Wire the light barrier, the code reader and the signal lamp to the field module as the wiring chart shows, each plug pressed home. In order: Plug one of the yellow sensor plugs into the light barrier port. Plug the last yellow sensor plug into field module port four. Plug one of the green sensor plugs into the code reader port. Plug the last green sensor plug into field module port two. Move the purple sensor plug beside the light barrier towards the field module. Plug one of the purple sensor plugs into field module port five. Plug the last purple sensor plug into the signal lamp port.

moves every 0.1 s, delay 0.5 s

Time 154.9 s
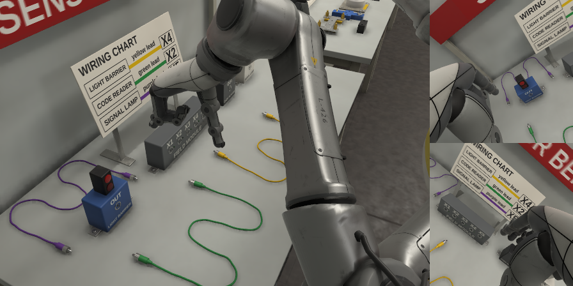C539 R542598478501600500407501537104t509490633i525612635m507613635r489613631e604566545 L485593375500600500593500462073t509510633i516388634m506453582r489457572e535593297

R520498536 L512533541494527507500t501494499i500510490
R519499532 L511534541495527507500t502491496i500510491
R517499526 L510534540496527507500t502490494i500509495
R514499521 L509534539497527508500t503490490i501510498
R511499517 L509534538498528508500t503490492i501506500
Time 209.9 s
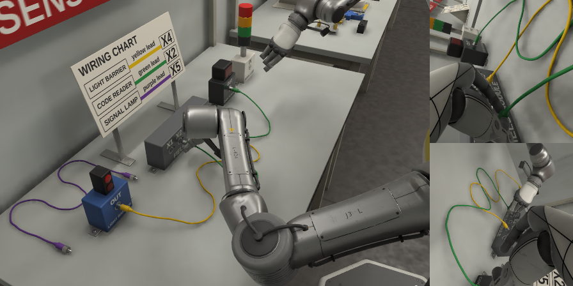C539 R540643526456587523454500411012t516530622i518571624m507547580r489544571e652567559 L479672462452585524456501410002t518461622i519436623m507451567r489453560e520637347

L499499501t502482492i503515493
L499499501t502480491i503517492
Lt502479490i502517491
L500498502t503479490
Lt503479490
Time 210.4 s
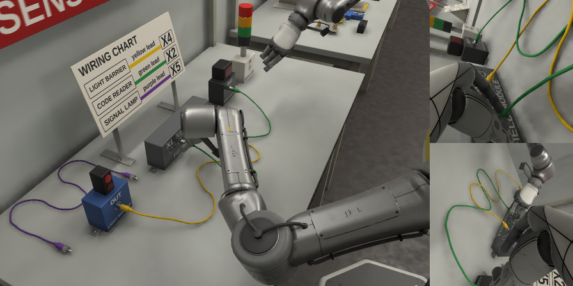C539 R540643526456587523454500411012t516530622i518571624m507547580r489544571e652567559 L478672462452585524456501410002t518461622i519436623m507451567r489453560e519637348

L499498500t502479490
Lt502479490
Lt502479490
L499499501t503479490
Lt503479490
